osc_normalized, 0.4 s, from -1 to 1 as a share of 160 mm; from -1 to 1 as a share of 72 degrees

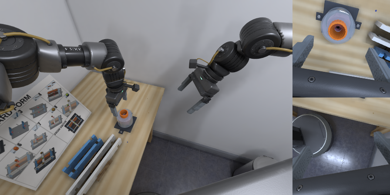R 436 -263 279, 6 50 -87, 99 -11 0, 110. L 553 1 172, 1 0 -100, -84 55 -1, 94. Base. Head -14 49. Camera 126 -20 699, 64 -16 -75, -25 -97 0

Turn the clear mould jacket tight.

[0.000, 0.000, 0.000, 0.000, 0.000, 0.000, -1.00, -0.095, 0.120, 0.122, 0.000, 0.000, 0.000, -0.84, 0.000, 0.000, 0.000, 0.000, 0.000]
